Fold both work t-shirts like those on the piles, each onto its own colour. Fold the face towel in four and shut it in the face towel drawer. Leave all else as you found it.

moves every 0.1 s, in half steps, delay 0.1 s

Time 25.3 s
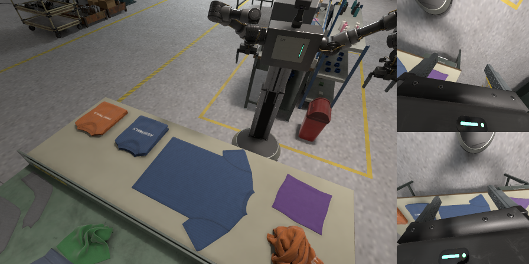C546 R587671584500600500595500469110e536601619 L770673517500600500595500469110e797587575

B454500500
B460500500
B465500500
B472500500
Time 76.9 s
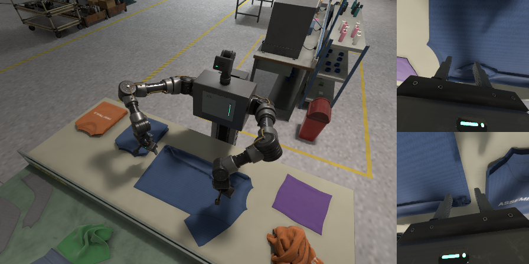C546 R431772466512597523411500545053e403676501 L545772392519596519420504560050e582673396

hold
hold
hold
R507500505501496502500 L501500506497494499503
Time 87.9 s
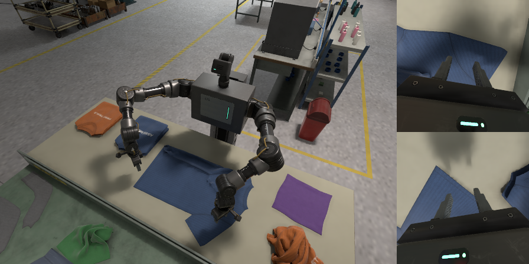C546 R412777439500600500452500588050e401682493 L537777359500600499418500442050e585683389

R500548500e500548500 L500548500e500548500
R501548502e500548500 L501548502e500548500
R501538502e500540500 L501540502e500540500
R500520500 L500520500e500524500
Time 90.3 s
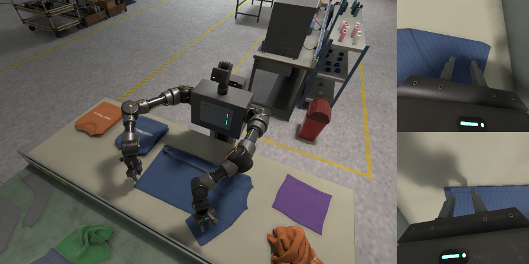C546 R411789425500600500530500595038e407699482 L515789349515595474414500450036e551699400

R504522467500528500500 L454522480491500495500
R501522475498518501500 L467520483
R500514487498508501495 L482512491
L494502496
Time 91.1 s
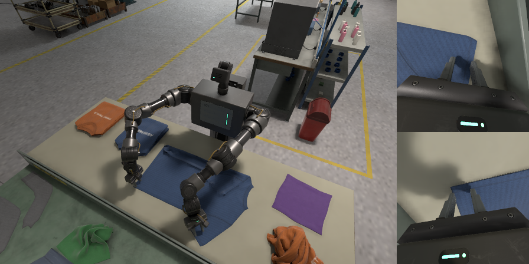C546 R412793420500600500543500590035e411703478 L508792346517594471414500450036e538709408

R500510500 L502508499
R501518502 L503518501
R501524502 L505524502
R501522502e501504497 L505522502
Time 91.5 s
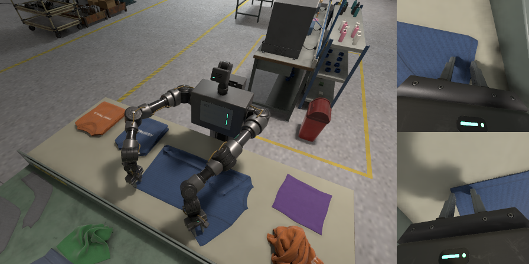C546 R412796420500600500543500590035e411705477 L508795346517594470414500450036e539711408

R501514502e501500497 L503514501
hold
L500508500
hold
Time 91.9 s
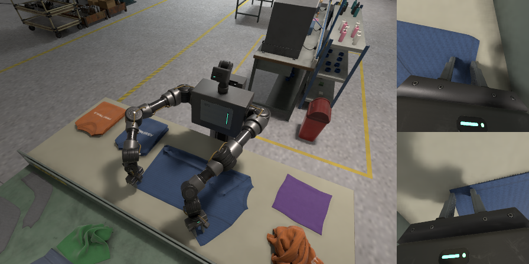C546 R412796420500600500543500590035e411704477 L509796346517594470414500450036e539712408

hold
R499508503500500500493 L501508502500502500492
R500508504500500500490 L504508503500502500490
R501508506 L504508504
R503508505500500500490 L506508504
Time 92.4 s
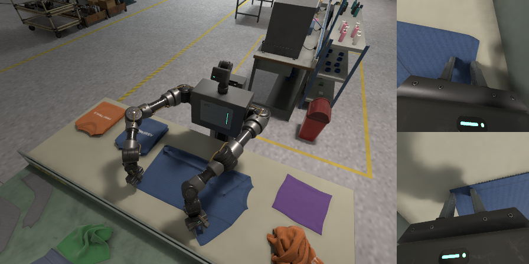C546 R412796421500600500543500590027e411704477 L509796347517594470413499450029e541710407

R502508504500500500493 L504508503502500499491
R501506506502500499490 L504508503502500499490
R501506506 L504508503502500499497
R502508504500500500495 L506510504500500500493
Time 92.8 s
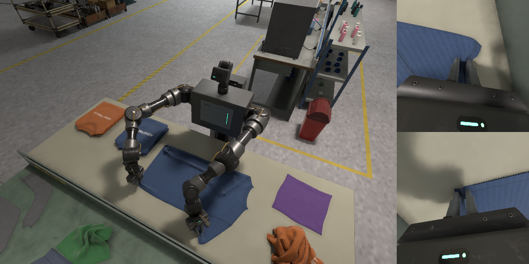C546 R413796422500600500543500590014e410704478 L510796347517594470413500450014e542709405

R502508504 L506510504
R502508504500500500497 L505510502502500499497
R502508504 L504510503
R502508504 L504510504
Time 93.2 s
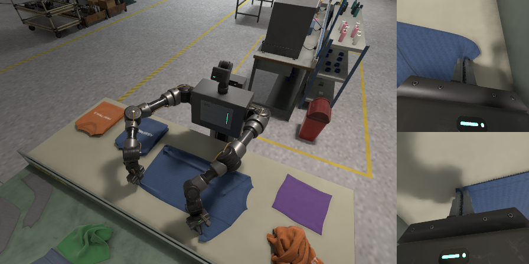C546 R413796423500600500543500590005e410704479 L511796348517594470413500450004e543708404

R503508505 L506510504
R504506507 L506510504
R502506504500500500490
hold
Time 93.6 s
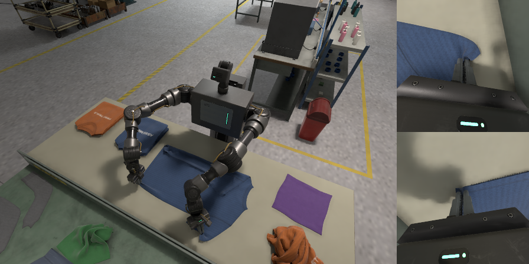C546 R414796424500600500543500590004e409704480 L512796348517594470413500450004e545707403

hold
hold
R501500502 L504496504501498502500
R502492504498500501500 L508482512501496502500
R504482507495500503500 L513460518500492504500
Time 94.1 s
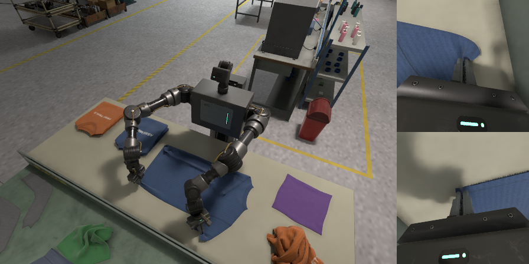C546 R414796424500600500543500590004e408704481 L512795349517594470414499449004e547705402

R506472513491500504500 L515444526499490507500
R506468517491500504500 L516436532497488508500
R508470516491500504500 L518440536497486508500
R507476514491500504500 L518446536498486510500
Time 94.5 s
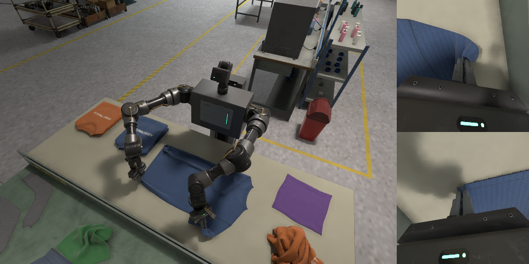C546 R415791426497600494543507590004e404700486 L515785354515594470418494444004e557693397

R507482514491500504500 L519450538498484510500e547448490
R510484515491500504500 L522452540498484510500e542434499
R509484518489500505500 L525452546498484510500e541436502
R507484519489500505500 L527454549499482512500
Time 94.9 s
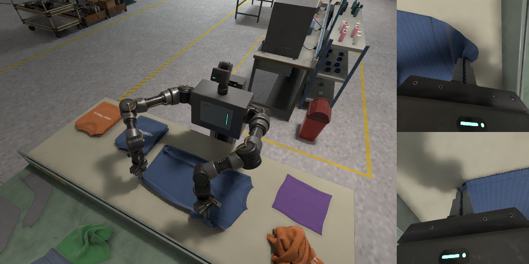C546 R416787429494599488543514589004e401699492 L519775362511594469425488435004e566681396

R508488521489500505500 L526462552499480512500e542456499
R510490520489500505500 L526470552497478513500e536454505
R511492522487500506500 L525478555497478513500e535462503
R512494525487500506500 L526480561500478513500e536474500
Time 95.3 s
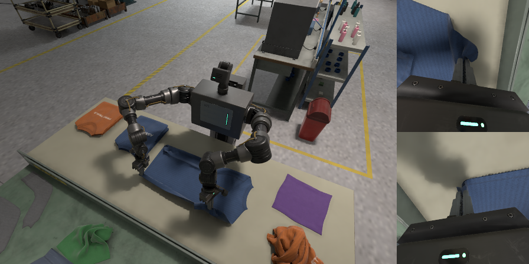C546 R418785434489597479542523588004e397698498 L525767374507595468437479425004e574673396

R515492526487500504500 L528480562500478513500e531470505
R512494525487500506500 L533484562499476512500e524460513
R512496523487500506500 L534490564498476510500e517466512
R510502524487500506500 L533498562498476510500e512482505
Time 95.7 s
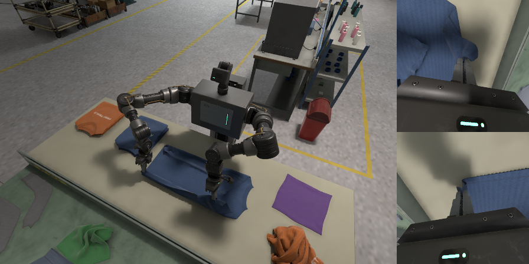C546 R421783438486595472541532585004e395699504 L530763384503595468450473417004e580666398

R512504523486500507500 L531510558498478510500e505494502
R511508522486500507500 L530520556498476510500e496502500
R512510519487500506500 L529526555499478507500
R509510518487500506500 L527532556499478507500
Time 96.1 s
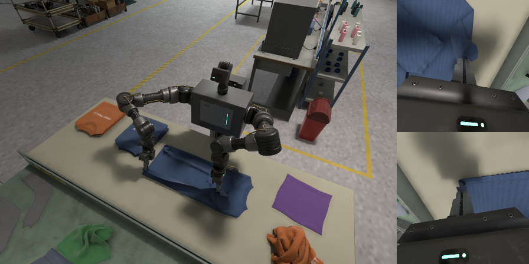C546 R423785443481591462539542582004e393701507 L537767398502594466468469411004e579666398

R509510518487500506500 L526536552499478507500
R509512518487500506500 L525540550501480506500
R511514517487500506500 L524544548501480506500
R507514514487500506500 L525548546501480506500
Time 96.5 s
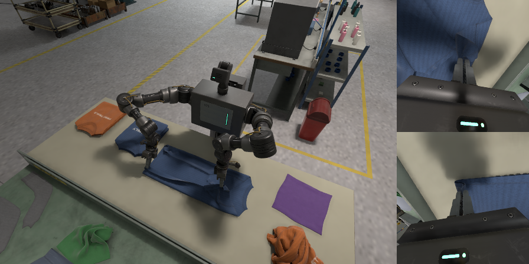C546 R425787446478587456538550578004e393704509 L542773407502594466481467407004e573671397

R506512513489500505500e497512504 L523550542501482506500e450528507
R504510512491500504500 L517544534500486504500e448514512
R504504509493500504500 L512534523499490503500e455512513
R503502505 L506518513
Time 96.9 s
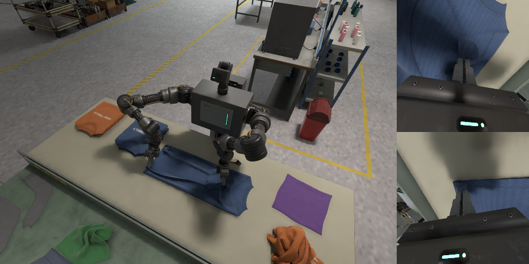C546 R426789449475583450536556574004e392707510 L546782414503594466493466406004e563676399

hold
L502500499
hold
hold
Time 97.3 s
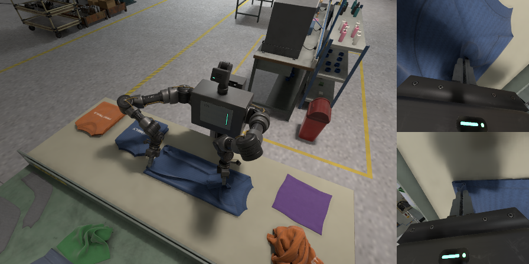C546 R426789449474582449536557574004e392707510 L546784415503594466494466406004e562676399

hold
hold
hold
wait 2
R504506507495500503500 L506510513504498503500
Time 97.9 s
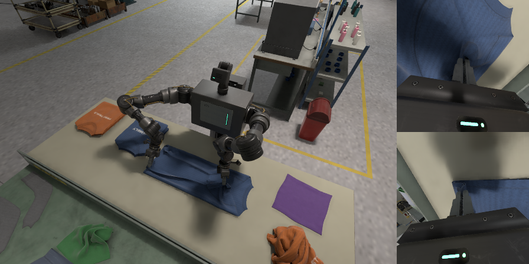C546 R426789449474582449536557574004e392707510 L546784415503594466494466406004e563676399

R509512513491500504500 L512520523508494503500
R511514517489500505500 L516528532510494502500
R510512515489500505500 L516528532510494502500
R509514518489500505500 L514528533511494504500
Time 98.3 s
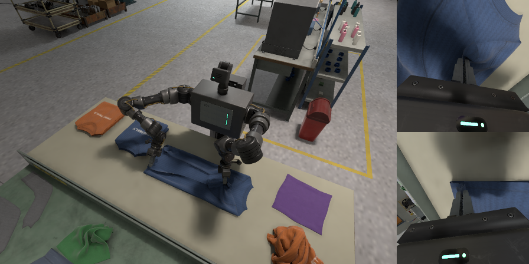C546 R428791452472578444534563570004e392711510 L549789420502596472498472404004e562681398

R508512516489500505500 L513524531509492505500
R505508511 L511516522505496502500
hold
R501500502 L501500502
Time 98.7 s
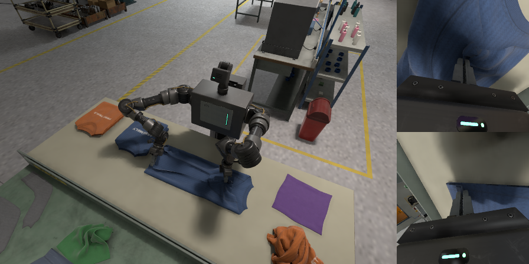C546 R429793454470574440532567567004e392715511 L551792425502597476501476403004e562686397

hold
hold
hold
hold
R501498502500500500514 L500498500502500499505
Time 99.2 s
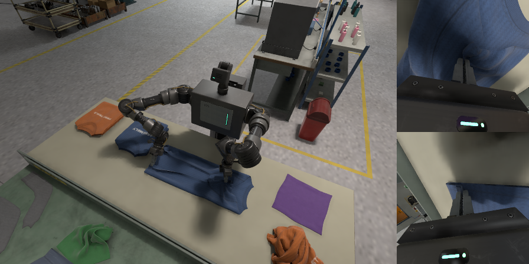C546 R429793454470575440532567567004e392715511 L551792425502597476501476403004e562686397

R501496502500500500513 L500498500504500500513
R502494504 L502498499
R504496503500500500507 L502498499503500501518
R504496503 L500496500504500500500
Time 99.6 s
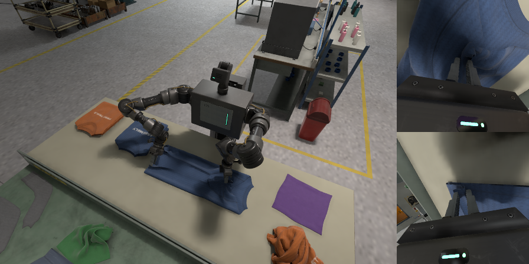C546 R429792455470575440532567567021e393713509 L551792425502598478501478402025e565685395

R501496502 L498496501
R501496502
hold
hold
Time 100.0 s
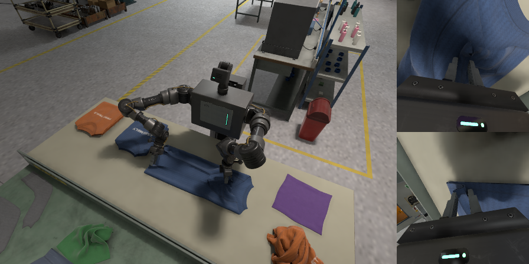C546 R430792455470575440532567567025e393712508 L551791425502598480501480402025e567685395

hold
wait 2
R500490504505500497505 L503492501506502499505
R499480512513500494500 L504482503513506498500
R501468520522500489500 L506470499520510499500
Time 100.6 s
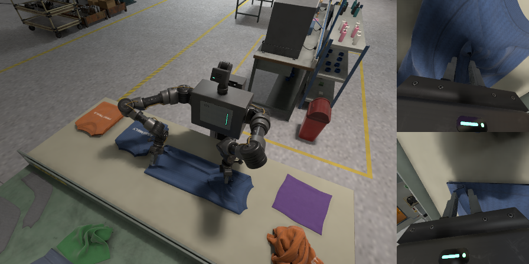C546 R429790456472577443534563570030e393709508 L551790425502599483500483401030e571683394

R501460529528500488500 L510462497524514499500
R498458532530500485500 L513458491520518499500
R494462534532500484505 L518458482513522500505
R489466537532500484500 L523460466507524501500
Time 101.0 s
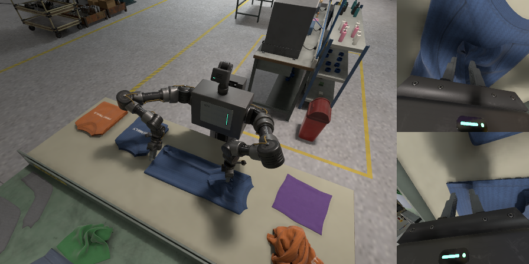C546 R429782462480589460539545580035e392697513 L554782423502600496487496401035e589677392

R486466536530500485500 L527464451504524500500e589474505
R485468532527500487500 L532470442504524500500e587478508
R487472529523500488504e498470532 L532472439503522501504
R486478525522500489500e501466524 L532476438503520501500
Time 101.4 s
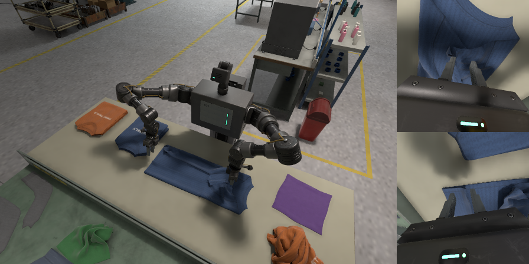C546 R426776469488597477542526587039e391690521 L559775413500600499471499404039e607673393

R485482523520500490500e502464521 L532478435500520500500
R481486520516500492500e503474519 L534482434500518500500
R482488518514500493500 L533484435500518500500e554508509
R485492514511500495500 L525488447500514500500e538512506
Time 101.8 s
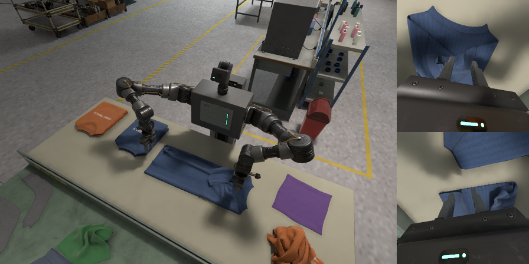C546 R423773473495599489543513589039e391684526 L566771399500600500459500409039e620673395

R489494510507500496504 L516492461500510500504
R494498505 L508496480
L503498492499502498500
R499500503500500500497
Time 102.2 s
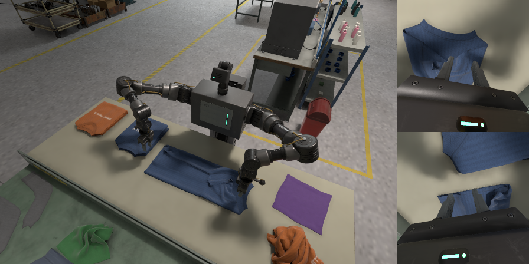C546 R421772474496600492543509590043e391684527 L568770394500600500455500411043e624674396

hold
R500500500
hold
L501498502500500500503
hold
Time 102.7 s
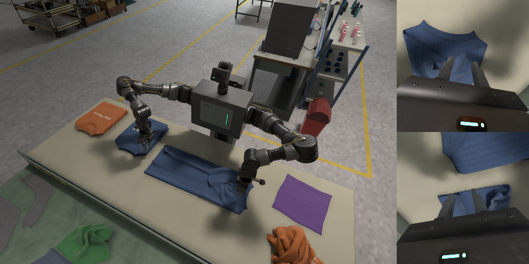C546 R421772474496600492543509590040e391684527 L568770394501600500455500411043e623674396

L500500500
L500500500500500500495
hold
L496500502501500502494
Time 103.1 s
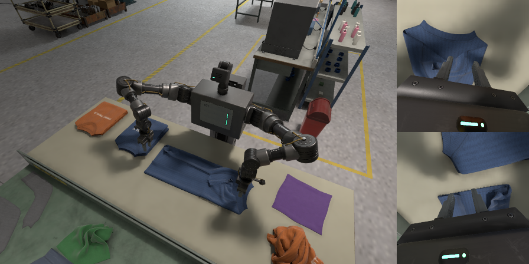C546 R421772474496600492543509590040e391684527 L568770394501600500455500411040e623674396

L487504509504496503500
L474510520507490505491
L462518532512484507500
L453526541517480507493
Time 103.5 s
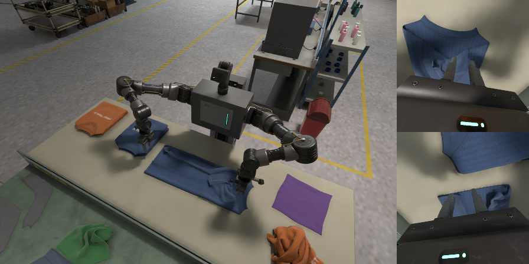C546 R421772474496600492543509590040e391684527 L565771397498600503459502409026e621676395

L450534543517478507500
L452542542517480507496
L459552534514480506500
L468560525513482505500e477546485
